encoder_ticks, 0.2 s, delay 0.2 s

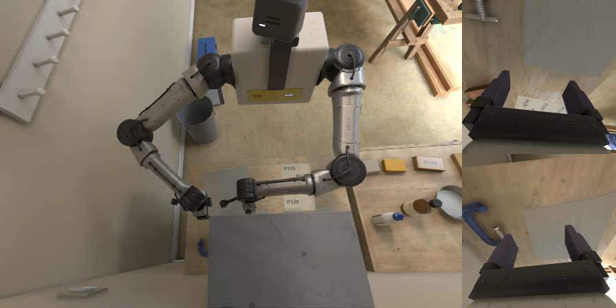R joints 75 55 -94 105 78 -77 -49, 494 -297 111, 0 0 -100, -99 -17 0, 85. L joints 77 2 -97 85 77 -82 6, 460 -104 111, 0 0 -100, -98 -17 0, 94. Torso joints 428. Base. Camera 634 -69 1019, -39 -12 -91, -4 99 -11
2907,2676,981,3238,2933,1172,1493,85,2922,2065,946,3019,2926,1114,2111,94,428,0,0,2048

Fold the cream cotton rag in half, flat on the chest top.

2875,2641,975,3176,2916,1204,1473,31,2892,2057,932,2960,2906,1143,2069,47,428,0,0,2048
